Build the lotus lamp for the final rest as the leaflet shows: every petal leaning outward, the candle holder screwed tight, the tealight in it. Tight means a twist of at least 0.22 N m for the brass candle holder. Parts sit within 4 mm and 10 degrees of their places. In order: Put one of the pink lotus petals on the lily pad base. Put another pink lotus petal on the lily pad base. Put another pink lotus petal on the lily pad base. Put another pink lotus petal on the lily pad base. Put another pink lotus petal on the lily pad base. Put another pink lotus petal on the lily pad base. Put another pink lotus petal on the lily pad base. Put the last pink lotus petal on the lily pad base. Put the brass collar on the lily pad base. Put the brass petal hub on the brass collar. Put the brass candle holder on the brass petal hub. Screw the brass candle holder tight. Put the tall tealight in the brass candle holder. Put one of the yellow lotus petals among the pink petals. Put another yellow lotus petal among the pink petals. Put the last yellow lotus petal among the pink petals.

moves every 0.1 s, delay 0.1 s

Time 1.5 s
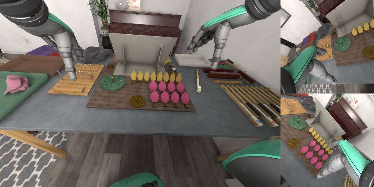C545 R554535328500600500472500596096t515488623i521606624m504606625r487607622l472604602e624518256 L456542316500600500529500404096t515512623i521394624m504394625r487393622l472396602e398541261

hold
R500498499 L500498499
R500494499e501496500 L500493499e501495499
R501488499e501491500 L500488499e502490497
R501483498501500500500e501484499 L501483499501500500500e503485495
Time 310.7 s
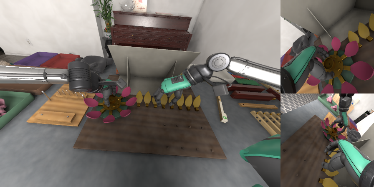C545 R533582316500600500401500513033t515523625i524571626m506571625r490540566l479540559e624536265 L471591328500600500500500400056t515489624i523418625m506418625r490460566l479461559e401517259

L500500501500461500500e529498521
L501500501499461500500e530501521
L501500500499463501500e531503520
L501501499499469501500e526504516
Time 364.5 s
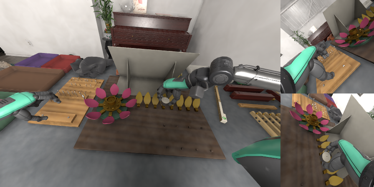C545 R532584321500600500426500567030t515525624i524571625m506569625r490543556l478542551e624534263 L414588309515591539466542416058t515490624i524416625m506417626r490459566l479461560e378540190

R471501497
R471500497
R471498498
R472498499
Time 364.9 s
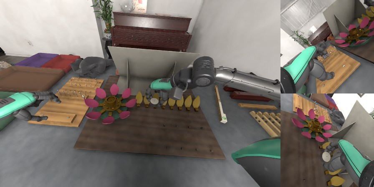C545 R521584320500600500426500567030t515524624i524571625m506569625r490543556l478542551e620542273 L414588309515591539466542416058t515490624i524416625m506417626r490459566l479461560e378540190

R473499499
R473499499
R472499500
R472500502
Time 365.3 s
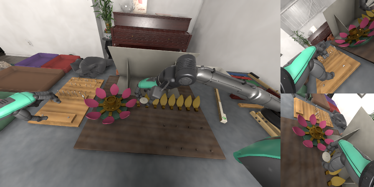C545 R508584320500600500426500567030t515524624i524571625m506569625r490543556l478542551e608555288 L414588309515591539466542416058t515490624i524416625m506417626r490459566l479461560e378540190

R473500505
R473499505
R472497504
R471496504t502518496i499490498m500493498
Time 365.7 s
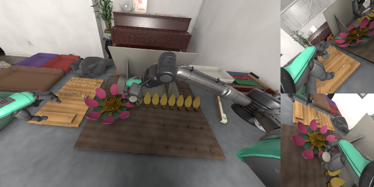C545 R497583322500600500426500567030t515524624i524571625m506569625r490543556l478542551e598559295 L414588309515591539466542416058t515490624i524416625m506417626r490459566l479461560e378540189

R471497504e470503518
R471498504e471501516
R471499505t502517496
R471498505t501516496i499491498m500494498
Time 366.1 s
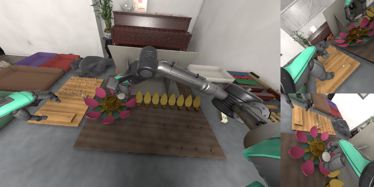C545 R485582324500600500426500567030t515525624i524571625m506570625r490543556l478542551e585561303 L415588308516591539466542416058t515490624i524416625m506417626r490459566l479461560e378540189

R472498504t501515496
R476501503i499492498
R481505502t501514496
R490507501
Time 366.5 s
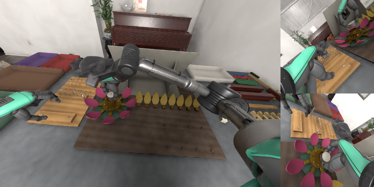C545 R472583326500600500426500567031t515524624i524571625m506570625r490543556l478542551e571562307 L415588308516591539466542416058t515490624i524416625m506417626r490459566l479461560e378540189

R497508500t502516496i499491498
R501505500t502519495i498490498m500492497
Rt502521495i498489498
hold
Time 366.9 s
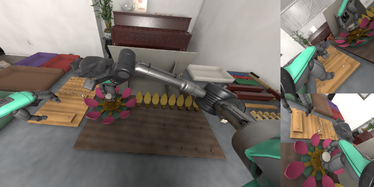C545 R472585326500600500426500567030t515524624i524571625m506569625r490543556l478542551e571563307 L415588308516591539466542416058t515490624i524416625m506417626r490459566l479461560e378540189

Rt502517496i499490498m500493498
Rt501512497i499492498m500495498
R500501500499500500500t501511498m500496499
R500502501t501511498i499493499
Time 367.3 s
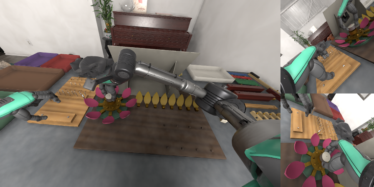C545 R472585326500600500426500567031t515524624i524571625m506570625r490543556l478542551e571563307 L415588308516591539466542416058t515490624i524416625m506417626r490459566l479461560e378540189

R500502502499500501500
R500502502498500501500i499494499
R500502502t501511498
R499502502499500501500t501510498m501496499
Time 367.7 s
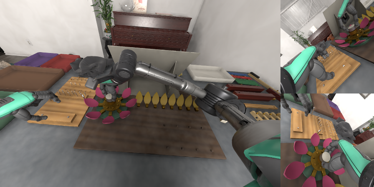C545 R471586326499600498426501567031t515524625i524571626m506570625r490543556l478542551e572564307 L415588308516591539466542416058t515490624i524416625m506417626r490459566l479461560e378540189

Rm501497499
R500500501t501509498i499494499
Rm500497499
hold
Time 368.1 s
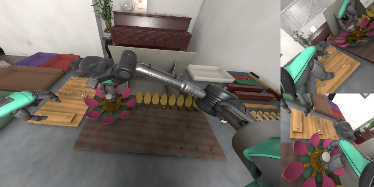C545 R471587327498600497426500567031t515524625i524571626m506570625r490543556l478542551e572564307 L415588308516591539466542416058t515490624i524416625m506417626r490459566l479461560e378540189

Rt501510498
R501500500m500496499
hold
R501500500
hold
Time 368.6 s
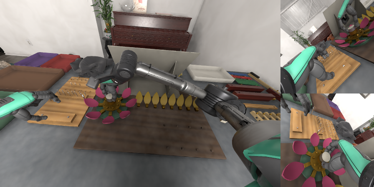C545 R472587327498600497426500567031t515524625i524571626m506570625r490543556l478542551e572564306 L415588308516591539466542416058t515490624i524416625m506417626r490459566l479461560e378540189

hold
R500499500
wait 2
R500500500
R500500501
R501501501
R501501500
R501502500
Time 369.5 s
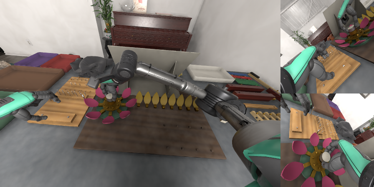C545 R472587328498600497426500567031t515524625i524571626m506570625r490543556l478542551e572564306 L415588308516591539466542416058t515490624i524416625m506417626r490459566l479461560e378540189

R500503500
R500503500
R500502500
hold
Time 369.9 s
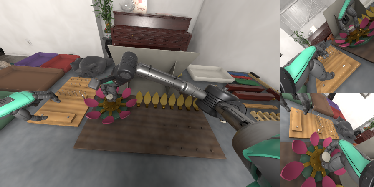C545 R472588328498600497426500567031t515524625i524571626m506570625r490543556l478542551e572565306 L415588308516591539466542416058t515490624i524416625m506417626r490459566l479461560e378540189

hold
R500502500
R500502499t502512497i499493498
Rt502514497i499492498m500495499
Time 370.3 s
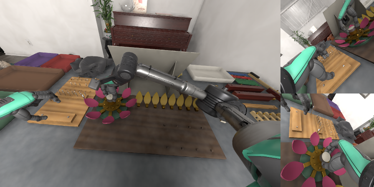C545 R472588328498600498426500567031t515524625i524571626m506570625r490543556l478542551e573565306 L415588308516591539466542416058t515490624i524416625m506417626r490459566l479461560e378540189

R500502499t502516496i499491498
Rt502518496i499490498m500493498
Rt502518495
hold
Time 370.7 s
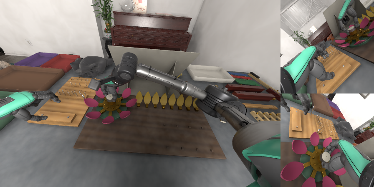C545 R472588328498600498426500567030t515524624i524571625m506570624r490543556l478542551e573565306 L415588308516591539466542416058t515490624i524416625m506417626r490459566l479461560e378540189

Rt502516496
Rt501512497i499493498m500495499
Rt500504500i500497500m500498500
Rt500499500i500501500m500501500
